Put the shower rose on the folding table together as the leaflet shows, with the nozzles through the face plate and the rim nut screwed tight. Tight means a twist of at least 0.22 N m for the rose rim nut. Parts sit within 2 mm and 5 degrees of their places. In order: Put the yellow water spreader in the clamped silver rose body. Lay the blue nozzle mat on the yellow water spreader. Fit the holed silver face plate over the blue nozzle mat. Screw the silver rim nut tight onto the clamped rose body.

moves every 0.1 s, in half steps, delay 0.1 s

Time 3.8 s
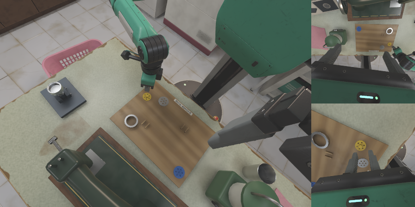C566 R508638327500600501518499598028e474594414 L530537243500600500438499579110e616516231

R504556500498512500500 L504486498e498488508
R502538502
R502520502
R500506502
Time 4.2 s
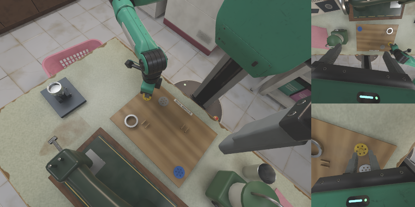C566 R509649326500600500525500597028e476600414 L531535242500600500438499579110e618512233

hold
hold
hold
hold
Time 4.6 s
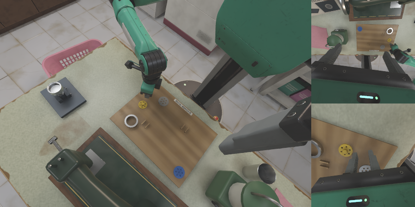C566 R509649326500600500525500597028e477601414 L531535242500600500438500579110e618513232

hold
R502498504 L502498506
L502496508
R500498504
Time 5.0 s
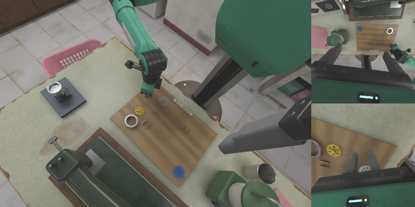C566 R509649326500600500525500597028e477601414 L531535242500600500438500579110e618513232

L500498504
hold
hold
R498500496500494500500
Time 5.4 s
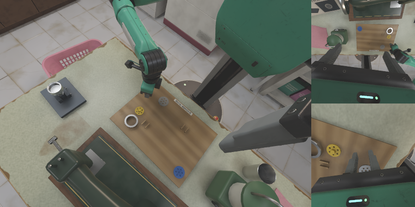C566 R509649327500600500525500597028e476601414 L531535242500600500438500579110e618512233

R494500488500486500500
R488500476500478500500
R484500466500470500500
R482500462500464502500
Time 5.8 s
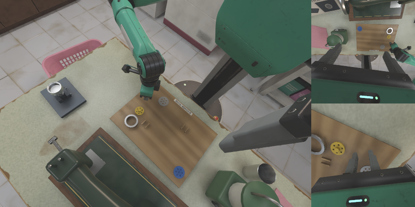C566 R507649322500600500513500599028e476600411 L531535242500600500438500579110e618512233

R480500462500462502500
R482502462500462500500
R482502462498464500500
R484500466498468500500
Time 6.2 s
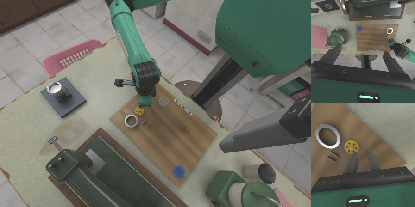C566 R503650313500600501484499599028e476598404 L531535242500600500438500579110e618512233

R486500472500472502500
R490498480500480502500
R492498488498488500500
R496500496498494500500
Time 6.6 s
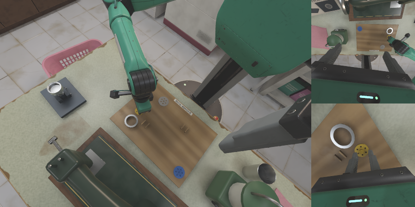C566 R500650307500600500467500594028e476596398 L531535242500600500438500579110e618512233

hold
hold
R502498502500500500500
R502500502
R502508502
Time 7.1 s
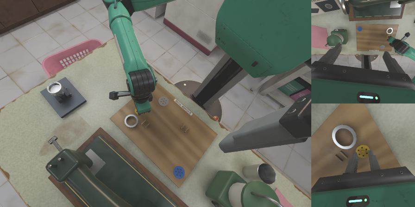C566 R500650307500600500465500594028e476596398 L531535242500600500438500579110e618512233

R504518502
R504518502
R502512502
R500506502
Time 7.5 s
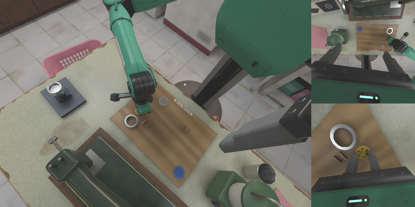C566 R501653307500600500465500594028e477598397 L531535242500600500438500579110e618512233

hold
hold
R500498502500500500493
hold
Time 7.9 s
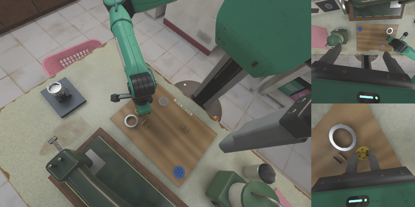C566 R501654307500600500465500594028e477598397 L531535242500600500438500579110e618512233

hold
R500498502500500500493
hold
R500498504500500500495
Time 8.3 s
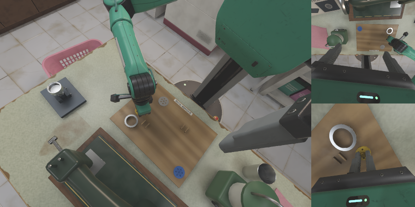C566 R501654307500600500465500594014e477598397 L531535242500600500438500579110e618512233

hold
R500500502500500500496
hold
R502500502500500500496
hold
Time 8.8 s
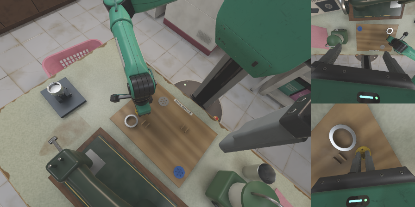C566 R501654307500600500465500594011e477598397 L531535242500600500438500579110e618512233

hold
hold
R500484502
R498466502
R490440504498502500500
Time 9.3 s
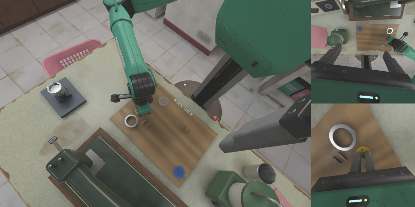C566 R501653307500600501465499594011e476598397 L531535242500600500438500579110e618512233

R478422506
R452424509500502500500
R428438513
R410456515500502500500
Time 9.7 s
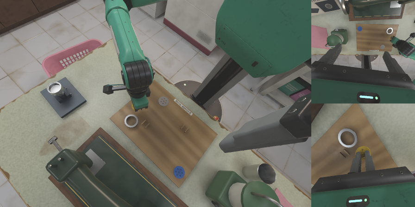C566 R495639307500600500466500594011e474590399 L531535242500600500438499579110e618512233

R404472517500502500500
R400482519
R400486517500502502500
R400486517500504502500
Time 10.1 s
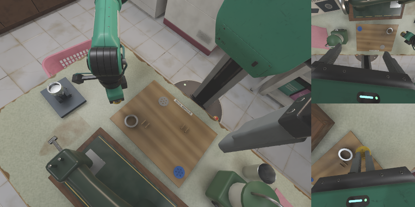C566 R475632311501600500467500594011e472585404 L531535242500600500438500579110e618512233

R400488519
R400488519500502502500
R400488519
R402488517500502502500
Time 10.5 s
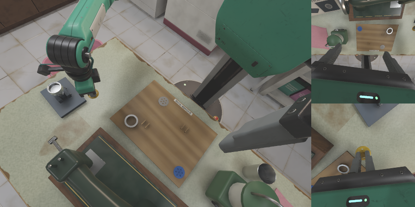C566 R453629314501600500469500595011e471581406 L531535242500600500438500579110e618512233

R402488517
R402488517500502502500
R404492517500502502500
R416498515502502502500
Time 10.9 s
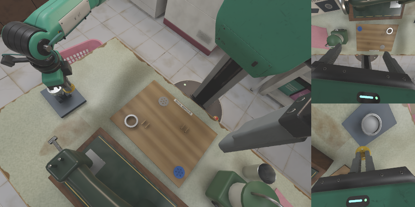C566 R432626317501600500470501595011e471578403 L531535242500600500438500579110e618512233

R434502513
R460510509
R484516506
R496512502
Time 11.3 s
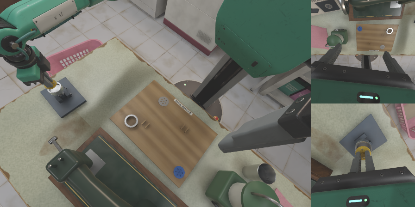C566 R417627320501600500471500596011e472576396 L531535242500600500438500579110e618512233

hold
hold
hold
hold
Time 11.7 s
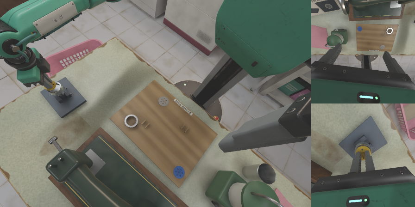C566 R416629319500600500471500596011e472577395 L531535242500600500438500579110e618512233

hold
hold
R504498504
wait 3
R504500502
R508500504
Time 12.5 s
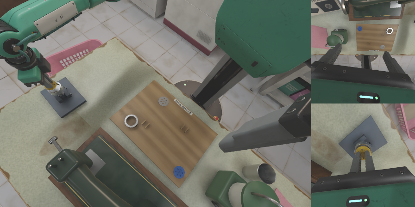C566 R416629320500600500471500596011e472577396 L531535242500600500438500579110e618512233

R510502506498502500500
R508504504
R504506502
R502506502
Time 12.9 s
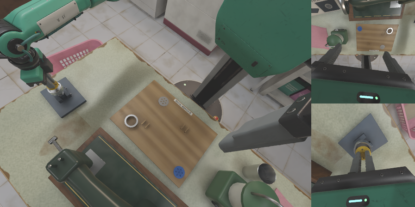C566 R418630320500600500472500596011e472578398 L531535242500600500438500579110e618512233

R502508502
R500508502
R500508502
R502510502
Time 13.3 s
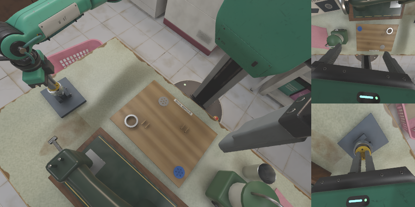C566 R418632320500600500472500596011e472578397 L531535242500600500438500579110e618512233

R502510502
R502508502
R502508504
R502510504
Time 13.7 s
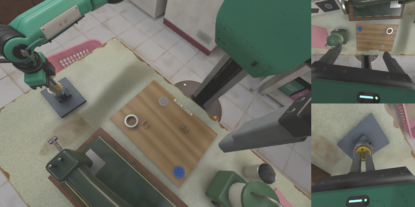C566 R417634320500600500472500596011e472579397 L531535242500600500438500579110e618512233

R502512504
R504510504
R504508504
R504508504
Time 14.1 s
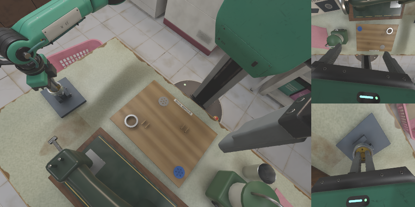C566 R417636320500600499472501596011e472580397 L531535242500600500438500579110e618512233

R504508504
hold
hold
R502508502502500500504
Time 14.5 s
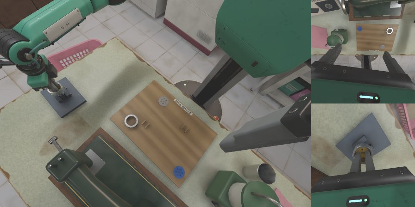C566 R417637320500600499472501596012e472581397 L531535242499600500438499579110e618512233

hold
R502510504
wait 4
R504508504
R504504502
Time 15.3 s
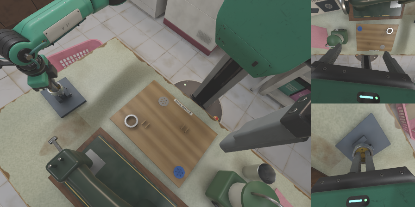C566 R417637320500600500472500596012e472581397 L531535242500600500438499579110e618512233

R506500502
R506498500
R506500502
R506502502
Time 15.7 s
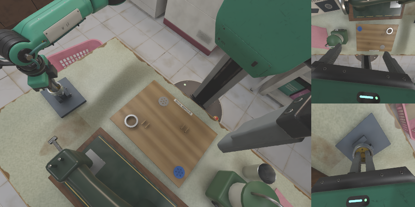C566 R417637320499600500472499596012e472581397 L531535242500600500438500579110e618512233

R506504502
R506506502
hold
hold
R502498502500500500500
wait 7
R502498502500500500515
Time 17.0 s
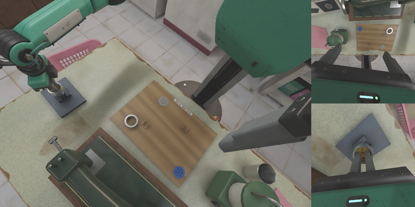C566 R417637320499600500472500596012e472581397 L531535242500600500438500579110e618512233

R502498502500500500503
hold
R504494504
R504488504500500498500
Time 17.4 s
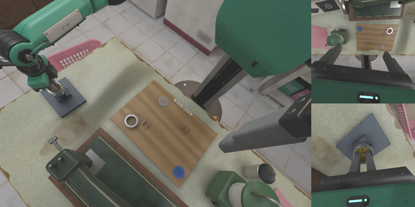C566 R418637320499600500472499596015e472580397 L531535242500600500438500579110e618512233

R504472502
R508458498
R524454488498498500500
R544458477498498500525
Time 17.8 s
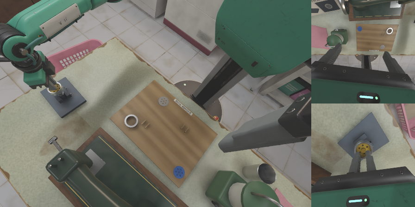C566 R419630319500600500472500596015e472578397 L531535242500600500438500579110e618512233

R566470463500494500500
R581486451500490500500
R591498447500488498500
R593504447500488498500
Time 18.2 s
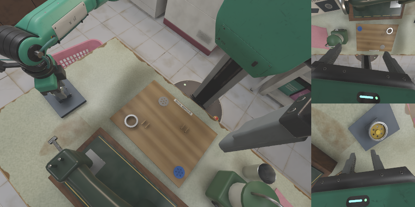C566 R433625310499600500467500594040e472577397 L531535242500600500438500579110e618512233

R593506447500488500500
R593506445498486500500
R593506447498486498500
R593506447500488498500
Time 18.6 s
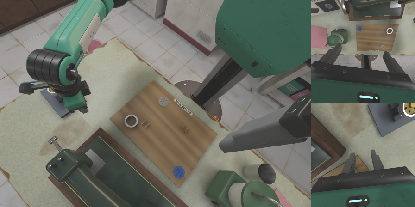C566 R453627298499600500458500591040e473579391 L531535242500600500438500579110e618512233

R593506447500488500500
R593506447500488500500
R593506447500488498500
R593506447498488498500
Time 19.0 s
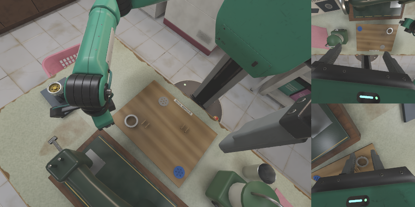C566 R473629286499600500450499586040e476580381 L531535242500600500438500579110e618512233

R593508447498488500500
R593508447500488500500
R593506447500488498500
R593504447498488498500e541514431
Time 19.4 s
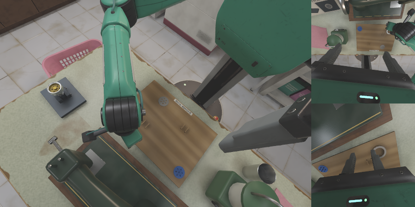C566 R493630273500600501442499581040e481582368 L531535242500600500438500579110e618512233

R591506447498486500500
R593506447500486500500
R593504447500488500500
R593506447498488500500
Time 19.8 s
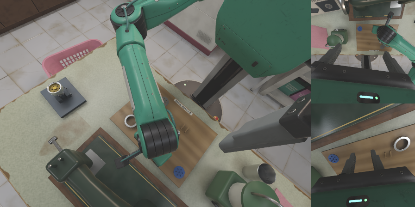C566 R513632261500600501434500575040e490583354 L531535242500600500438500579110e618512233

R591508447498488500500
R591514449498488500500
R585528451498488500500
R577542457500490500500
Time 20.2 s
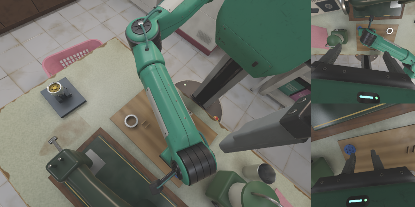C566 R532635249500600500428500569040e502584340 L531535242500600500438500579110e618512233

R552554473
R528560486498498500500e536538484
R508548498
R504530502
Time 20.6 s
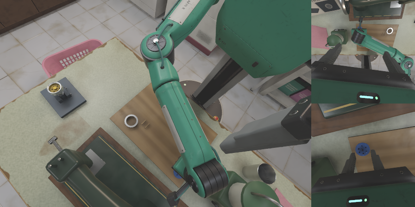C566 R542647243500600500425500566040e513589333 L531535242500600500438499579110e618512233

R500512504
hold
hold
hold
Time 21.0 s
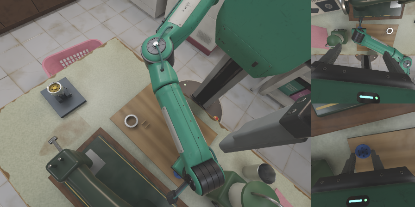C566 R542650243500600500425500567040e514591333 L531535242500600500438499579110e618512233

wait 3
R498496502
hold
R500498504
hold
hold
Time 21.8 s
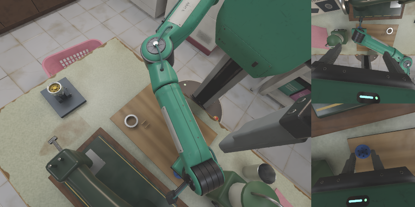C566 R542650243500600500425500567040e514591333 L531535242500600500438500579110e618512233

R504504504
R508514506
R508520506
R502516504
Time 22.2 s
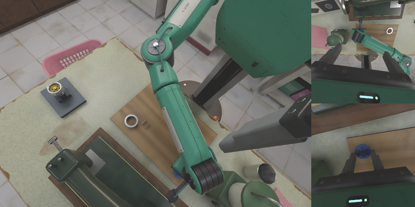C566 R543652244500600500425500567040e514592333 L531535242500600500438500579110e618512233

R500508502
R500502502
hold
R500498504500500500495
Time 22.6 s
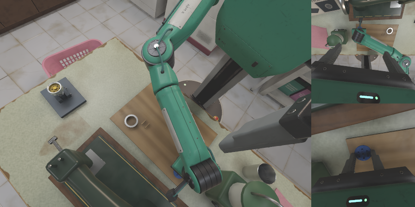C566 R543654244500600500425500567040e515593333 L531535242500600500438500579110e618512233

hold
hold
R500498502500500500495
hold
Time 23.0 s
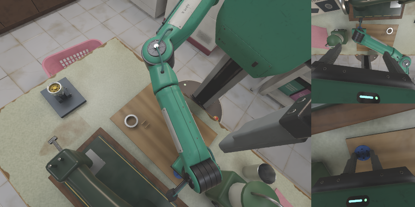C566 R543654244500600500425500567030e515593333 L531535242500600500438500579110e618512233

R502498502500500500495
hold
R500498504500500500495
hold
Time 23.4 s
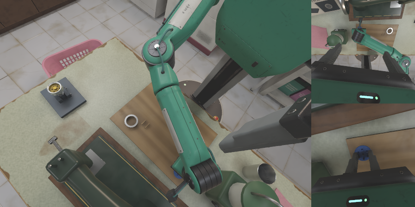C566 R543654244500600500425500567027e515593333 L531535242500600500438500579110e618512233

hold
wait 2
R500482502
R498462504500502500500
R490434508498504500500
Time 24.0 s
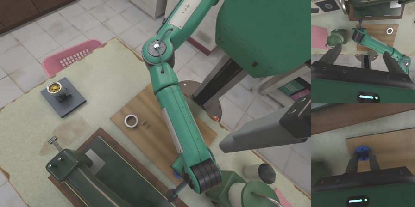C566 R543653244500600500425500567027e515593333 L531535242500600500438500579110e618512233

R478418516498506500500
R454424531500510500500
R431442545502512500500
R417462553502512500500e443490549
